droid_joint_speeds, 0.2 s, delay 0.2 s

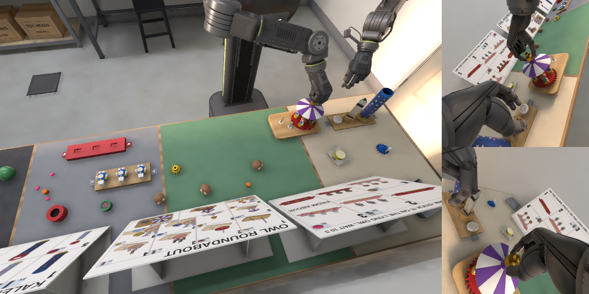R joints 105 15 -106 97 -114 60 -108, 544 53 144, 1 -1 -100, 94 35 1, 10, tips 9 23 105, 16 54 105, 6 38 58, -8 34 52, -18 34 47. L joints 118 66 -120 122 79 -47 31, 487 209 150, 0 0 -100, -86 51 0, 26, tips 13 -20 105, 20 -58 105, 5 -59 105, -9 -34 55, -18 -34 49. Torso joints 633. Base. Camera 977 -424 726, -48 14 -87, 24 97 3

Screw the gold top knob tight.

[0.00, 0.00, 0.00, 0.00, 0.00, 0.00, 0.00, 0.82, -0.005, -0.044, 0.003, -0.007, 0.044, 0.007, 0.000, 0.000, 0.000, 0.000, 0.000, 0.000, 0.000, 0.000, 0.000, 0.00, 0.00, 0.00, 0.00, 0.00, 0.00, 0.00, 0.67, 0.000, 0.000, 0.000, 0.000, 0.000, 0.000, 0.000, 0.000, 0.000, 0.000, 0.000, 0.000, 0.000, 0.000, 0.000, 0.000, 0.000, 0.000, 0.00]
